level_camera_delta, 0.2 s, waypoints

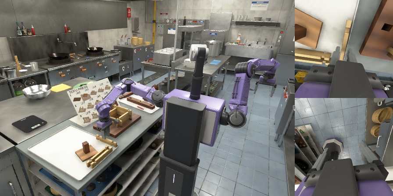R 853 507 1227, 0 100 0, 86 0 -52, 94. L -263 742 1005, 0 100 0, 50 0 87, 26. Base. Camera 805, 1 42 91, 100 -2 0

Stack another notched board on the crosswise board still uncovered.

L499510500500499500500 B500500500
